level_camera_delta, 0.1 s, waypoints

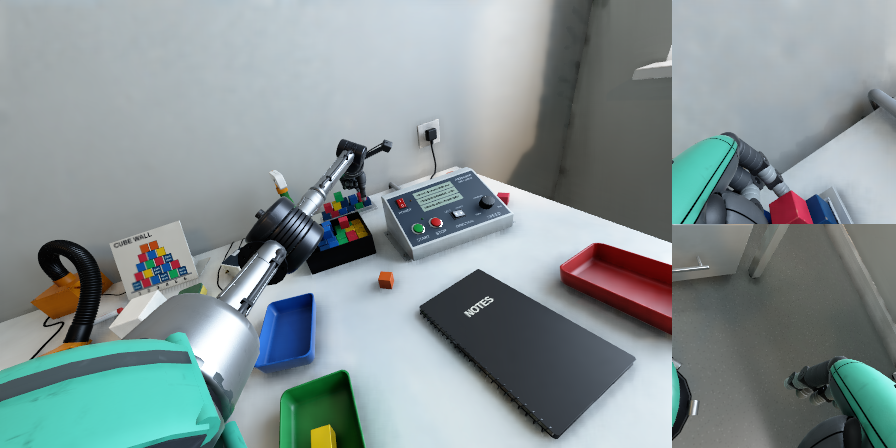R 240 604 -338, -24 94 -23, 67 33 66, 96, tips 15 -12 123, 21 106 124, 4 106 125, -13 107 122, -28 104 102. L -1 323 745, 1 99 13, 18 13 -97, 18, tips 15 -25 124, 15 -70 125, 7 -45 63, -11 -42 56, -22 -41 51. Base. Head 48 15. Camera 1121, -14 48 87, 96 27 0

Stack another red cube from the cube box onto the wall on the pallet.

R500500500501500499500t500500500 L500499500501500500501t500501500i500499500m500502507r500502506l500501504 B500500500 E500501
